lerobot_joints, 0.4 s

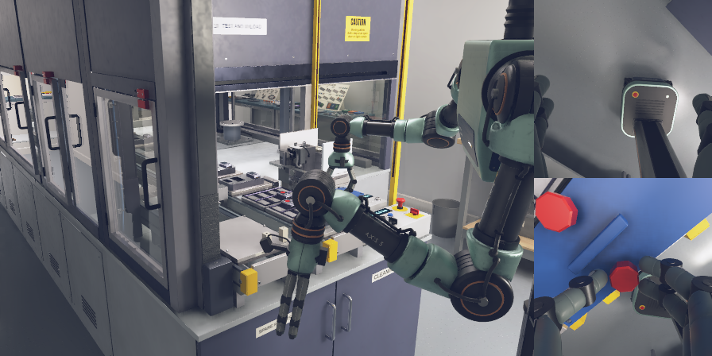R joints 8 54 77 53 -90 157, 435 -578 285, 0 0 -100, -97 -23 0, 28, tips 0 -23 145, 12 23 147, -12 22 146. L joints 2 -2 120 -3 -114 89, 428 230 310, 13 1 -99, 2 -100 0, 126, tips 0 75 145, 12 -74 147, -12 -74 147. Torso joints 931. Base. Camera 278 989 798, 25 -92 -29, -97 -26 0
{"right_j1.pos": 7.9, "right_j2.pos": 53.8, "right_j3.pos": 77.2, "right_j4.pos": 53.1, "right_j5.pos": -90.0, "right_j6.pos": 156.5, "right_grip.pos": 23, "right_thumb_x.pos": 0.0, "right_thumb_y.pos": -23.2, "right_thumb_z.pos": 145.3, "right_index_x.pos": 11.5, "right_index_y.pos": 22.6, "right_index_z.pos": 147.0, "right_middle_x.pos": -11.5, "right_middle_y.pos": 21.9, "right_middle_z.pos": 146.2, "left_j1.pos": 2.2, "left_j2.pos": -2.3, "left_j3.pos": 119.8, "left_j4.pos": -2.8, "left_j5.pos": -114.4, "left_j6.pos": 89.5, "left_grip.pos": 100, "left_thumb_x.pos": 0.0, "left_thumb_y.pos": 75.1, "left_thumb_z.pos": 145.4, "left_index_x.pos": 11.5, "left_index_y.pos": -74.1, "left_index_z.pos": 146.5, "left_middle_x.pos": -11.5, "left_middle_y.pos": -74.1, "left_middle_z.pos": 146.5, "t1.pos": 930.9, "forward.pos": 0.0, "left.pos": 0.0, "turn_left.pos": 0.0}

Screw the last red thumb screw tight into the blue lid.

{"right_j1.pos": 7.8, "right_j2.pos": 53.9, "right_j3.pos": 77.5, "right_j4.pos": 53.3, "right_j5.pos": -90.3, "right_j6.pos": 108.0, "right_grip.pos": 23, "right_thumb_x.pos": 0.0, "right_thumb_y.pos": -22.5, "right_thumb_z.pos": 145.2, "right_index_x.pos": 11.5, "right_index_y.pos": 22.5, "right_index_z.pos": 146.9, "right_middle_x.pos": -11.5, "right_middle_y.pos": 22.3, "right_middle_z.pos": 146.2, "left_j1.pos": 2.1, "left_j2.pos": -2.3, "left_j3.pos": 119.8, "left_j4.pos": -2.8, "left_j5.pos": -114.4, "left_j6.pos": 89.5, "left_grip.pos": 100, "left_thumb_x.pos": 0.0, "left_thumb_y.pos": 75.2, "left_thumb_z.pos": 145.4, "left_index_x.pos": 11.5, "left_index_y.pos": -74.1, "left_index_z.pos": 146.5, "left_middle_x.pos": -11.5, "left_middle_y.pos": -74.1, "left_middle_z.pos": 146.5, "t1.pos": 930.9, "forward.pos": 0.0, "left.pos": 0.0, "turn_left.pos": 0.0}
